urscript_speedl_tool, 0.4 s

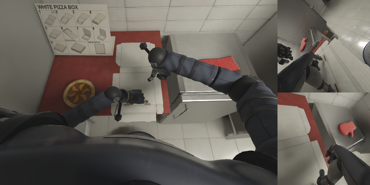R 89 601 351, -28 94 -20, 76 34 56, 28, tips 16 17 107, 16 77 107, 6 44 74, -10 40 66, -22 39 59. L -9 691 249, 0 97 24, -100 1 -3, 72, tips 15 12 123, 15 -105 124, 6 -43 75, -10 -40 66, -22 -39 60. Base. Head 11 66. Camera 1572, 0 91 41, 100 0 0

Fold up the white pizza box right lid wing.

speedl(in_tool([0.000, 0.000, 0.000, 0.00, 0.00, 0.00]), a=5) # right
rq_move(180) # right
set_thumb([0.000, 0.000, 0.000]) # right
set_index([0.000, 0.000, 0.000]) # right
set_middle([0.000, 0.000, 0.000]) # right
set_ring([0.000, 0.000, 0.000]) # right
set_little([0.000, 0.000, 0.000]) # right
speedl(in_tool([0.052, 0.000, 0.019, -0.01, 0.00, 0.01]), a=5) # left
rq_move(64) # left
set_thumb([0.000, 0.000, 0.000]) # left
set_index([0.000, 0.000, 0.000]) # left
set_middle([0.000, 0.000, 0.000]) # left
set_ring([0.000, 0.000, 0.000]) # left
set_little([0.000, 0.000, 0.000]) # left
set_base([0.000, 0.000, 0.000])
set_head([0.00, 0.00])
